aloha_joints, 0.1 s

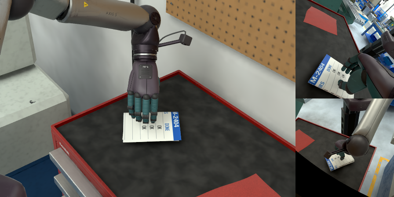R joints 3 67 -47 64 17 90 132, 485 -289 62, 0 -2 -100, -100 -10 0, 26, tips 15 27 124, 21 68 126, 4 67 125, -13 68 122, -28 70 109. Torso joints 820. Camera -317 -375 720, 79 9 -60, 12 -99 1
[0.057, 1.177, -0.814, 1.115, 0.301, 1.563, 2.312, 0.27, 0.015, 0.027, 0.124, 0.021, 0.068, 0.126, 0.004, 0.067, 0.125, -0.013, 0.068, 0.122, -0.028, 0.070, 0.109, 0.820]

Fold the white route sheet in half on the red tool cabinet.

[0.086, 1.284, -0.810, 0.947, 0.272, 1.703, 2.353, 0.27, 0.015, 0.027, 0.124, 0.021, 0.068, 0.126, 0.004, 0.068, 0.125, -0.013, 0.068, 0.122, -0.028, 0.070, 0.109, 0.820]
